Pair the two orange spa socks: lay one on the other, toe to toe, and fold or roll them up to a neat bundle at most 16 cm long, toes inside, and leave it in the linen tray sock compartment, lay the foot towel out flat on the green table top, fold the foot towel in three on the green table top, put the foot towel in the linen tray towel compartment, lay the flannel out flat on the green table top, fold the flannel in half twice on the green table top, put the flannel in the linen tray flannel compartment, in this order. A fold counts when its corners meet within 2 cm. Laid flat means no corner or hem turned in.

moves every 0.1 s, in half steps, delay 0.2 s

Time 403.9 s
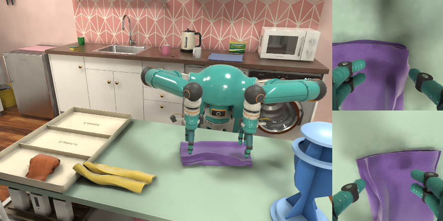C524 R526632461501600507506493600067t500458645i512542647m488542647e484577519 L580632455501600506488506401065t500541645i512459646m488459647e649578480

R498520481 L500524491504498500500t500502500m500498500
R498526486502496501500 L502530492
R498530490 L500528496e499506497
R502534496500500500500 L501526498
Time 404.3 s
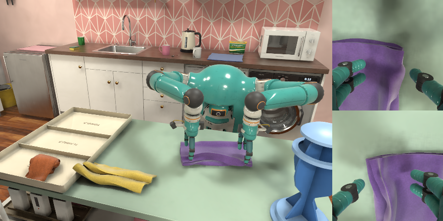C524 R525635456500599510500490599069t500456645i512542647m488542647e490581515 L580637452501599510490510401067t500542646i512459646m488458647e647581479

R501532498 L500524500
R500530500 L500522500
R500520500 L498514499
R498512499 L500512500
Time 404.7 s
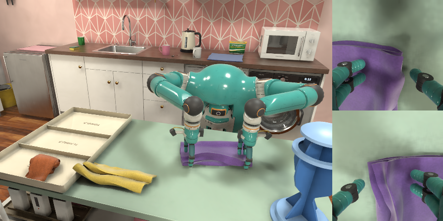C524 R525642454500599511500489599069t500456645i512542647m488542647e490584514 L580643452501599510490510401067t500543646i512458646m488458647e647583478

R498508499
hold
hold
R499506502502500501500t500502500i500498500m500498500 L499504502503500499500t500498500i500502500m500502500
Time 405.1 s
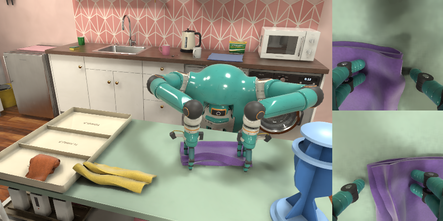C524 R525645454500599511500489599069t500456645i512543647m488542646e490585514 L580645452501599510490510401067t500543645i512458646m488458647e647584478

R500504504504500500500t500509500i500493500m500493500 L500506504505500498500t500492499i500506500m500506499
R499506506t500518498i500487499m500487499 L501506507505500498500t500483498i500513499m500513499
R498506508503500499500t500521496i500484498m500484498 L501506507504500500500t500480496i500515498m500515498
R498506508504500500500t500527492i500477495m500477495 L501506507504500500500t500476494i500520497m500520497
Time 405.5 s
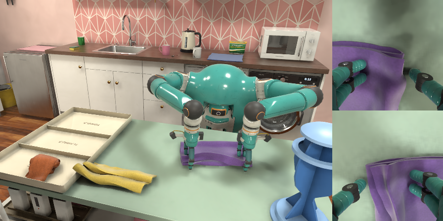C524 R525645455500599513500487599061t500461645i512539646m488539646e490585514 L580645452501599513490513401061t500539645i512461646m488461646e646584478

R499504506t500520494i500479496m500479496 L502504505t500485497
R500504504502500501500t500511498i500486498m500486498 L500502504503500499500t500493499m500511499
R500502504504500500500t500502501i500493500m500493500 L501502503504500500500t500499501i500505500m500505500
R500504504t500497503i500498501m500498501 L501504503504500500500t500503502i500501501m500501501
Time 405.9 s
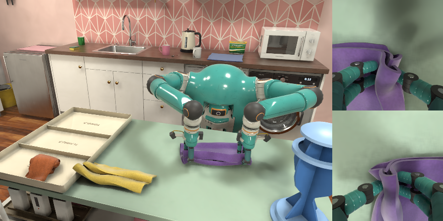C524 R525645457500599515500485599015t500487639i512520643m488519643e490585514 L580645454501599516490516402019t500515641i512479644m488479644e646585477

R501506507504500500500t500493504i500502502m500503502 L502504505503500499500t500506503i500498502m500498502
R500504509t500490504i500506502m500506502 L501502507503500499500t500509504i500495503m500495503
R500504509t500495502i500504502m500504502 L501504507503500499500t500505503i500498502m500498502
R501504507502500501500t500502500i500500501m500500501 L501504507t500498500i500501500m500501500
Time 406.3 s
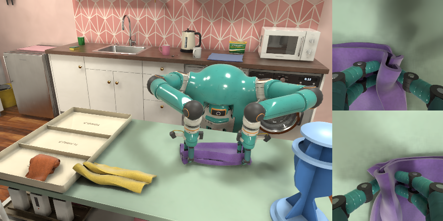C524 R525645458500598517500483598021t500481644i512519645m488519645e490585514 L580645455502598518490518402021t500519643i512481645m488481645e646585477

R499504506t500509498i500495499m500494499 L501504507t500489497i500507498m500508498
R498504508t500517494i500489497m500488497 L503504508t500480493i500513496m500514496
R498502508498500499500t500524490i500482494m500482494 L503502508t500478490i500517494m500517494
R500502504t500519492 Lt500484493i500514496m500515495
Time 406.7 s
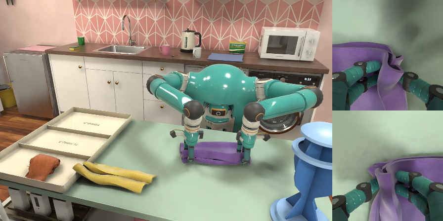C524 R525645459500598518500482598019t500482644i512518645m488518645e490585514 L580645457502598519490519402016t500516643i512483645m488483645e646585477

Rt500513495i500489497m500488496 Lt500489496i500510498m500511497
Rt500508497i500493499m500491498 Lt500493498i500506499m500507499
Rt500510496i500491498m500490497 Lt500491497i500507498m500508498
Rt500518491i500485494m500483494 Lt500482491i500514494m500515494
Rt500520490i500484493m500482493 Lt500481490i500516494m500517493
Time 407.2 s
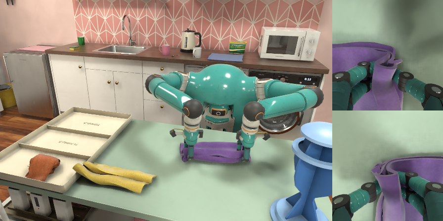C524 R525644460500598517499483598009t500488643i512514645m488515645e488585515 L580644457502598519490519402008t500512643i512487645m488486645e647585478

Ri500484493 Lt500481490
Lt500480490i500516494m500517493
hold
Lm500517493
Li500517493
Lt500480489
Lm500518493
hold
L502504501
R500498500 L502500501
R499492502 L502492501
R498482504m500482493 L501484503
R498472504t500520490i500484494 L502474505
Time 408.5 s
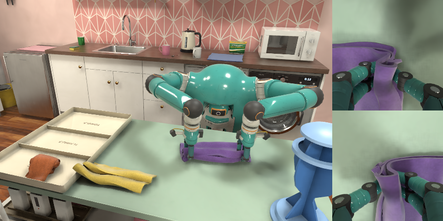C524 R526644460500598518499482598008t500489643i512513645m488514645e488585515 L580644458502598519490519402006t500511643i512488645m488487645e647585478

R500464504 L503466508
R501462507 L503460508t500479489
R501456512i500483493 L503454512
R501452516m500481492 L503450517
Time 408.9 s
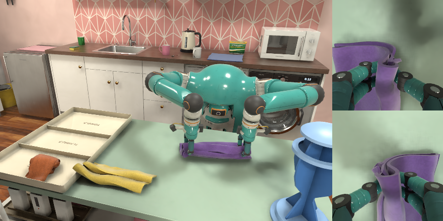C524 R525638461500598517499483598008t500489643i512513645m488514646e488582516 L581638459502598519490519402005t500511643i512488645m488488645e647582478

R499450520497502501500e492468516 L502450519497502501500
R501452521496506500500 L501450521495504502500m500518492e507468512
R502452523493508501500t500521489 L502452523493504501500
R501450525490508502500 L499452524490506502500
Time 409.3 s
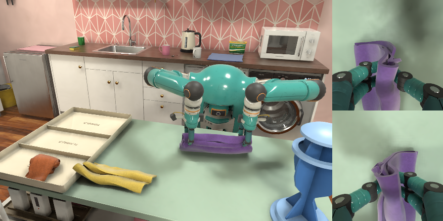C524 R525628465500599516501484599007t500489643i512512645m488514646e486576518 L581627462501598518489518402005t500510643i512488645m488488645e649578480

R500454531490510502500 L500456522490506502500
R499454538490512502500 L502456519488506501500
R497456543490512502500 L499456520488508501500
R496456545490510502500 L498458523490508502500i500516493
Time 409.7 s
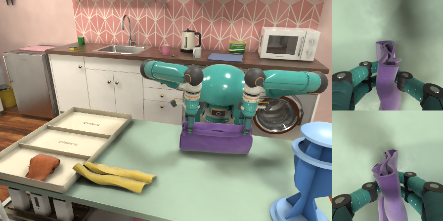C524 R526617471500600509508491599007t500489643i512512645m488514646e482570524 L581617467501599510485510402005t500511644i512489645m488488645e651572483

R496458545490510502500 L495458524490506502500
R495460547490510502500 L494460526490506502500
R491462547491510500500 L490462526488506503500i500516493
R488464548491512500500 L485464526488508503500
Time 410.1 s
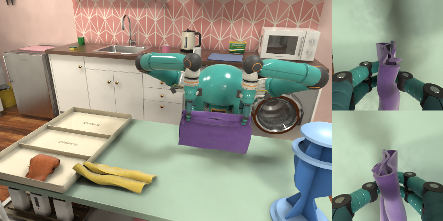C524 R525608480499600501515499599007t500489643i512512645m488514646e476564532 L580608472500600502480502402005t500511644i512489645m488489645e652567485

R485468544490510502500 L482470523490506502500
R484472537490508502500 L481476520493506501500t500478488
R485478531493508501500i500484493 L482480518493504501500
R487484527496508500500 L480484517493504501500
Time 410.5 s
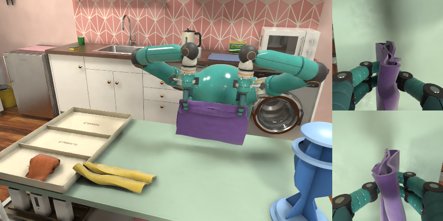C524 R522601490498600493522507597007t500489643i512512645m488513646e469560541 L577601477498600494476493403005t500511644i512489645m488489645e650562487

R489490522 L485488513
R492492516497502501500 L488492510497502501500
R496496509497502501500
hold
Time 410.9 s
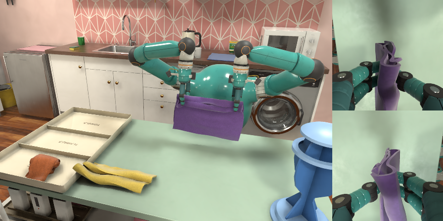C524 R519597495497599490526511596007t500489643i512511645m488513646e466559547 L573598480497599490473489404005t500511644i512489645m488489645e647560488

hold
hold
hold
hold
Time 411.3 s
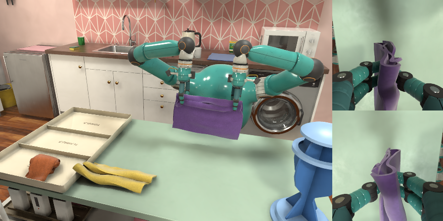C524 R519597496497599489527512596007t500489643i512511645m488513646e465559548 L573597480497599489473489404005t500511644i512489645m488489645e646559488

hold
hold
hold
hold
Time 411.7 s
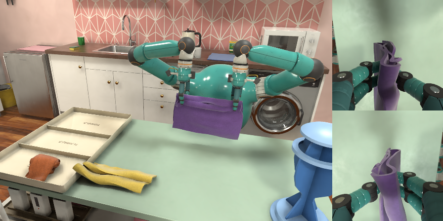C524 R519597496497599489527512596007t500489643i512511645m488513646e465559548 L573597480497599489473489404005t500511644i512489645m488489645e646559488

B500499500
B499497500
B499494500
B499492500
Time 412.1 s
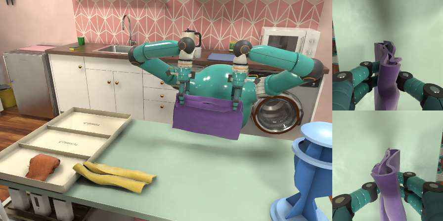C524 R519597496497599489527511596007t500489643i512511645m488513646e465559548 L573597480497599489473489404005t500511644i512489645m488489645e646559488

B498490500
B498488500
B498485500
B497483500
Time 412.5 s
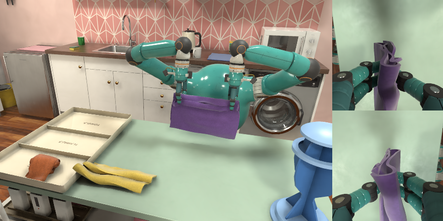C524 R516597497497599489527511596007t500489643i512511645m488513646e462559549 L569597482497599489473489404005t500511644i512489645m488489645e643559490

B497481499
B497479499
B496477500
B496475500
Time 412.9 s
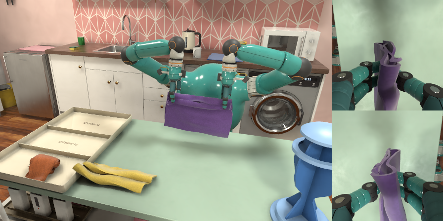C524 R508597501497599489527512596007t500489643i512511645m488513646e455559552 L562597485497599489473489404005t500511644i512489645m488489645e637559493

B495473500
B495471499
B495470499
B495468500
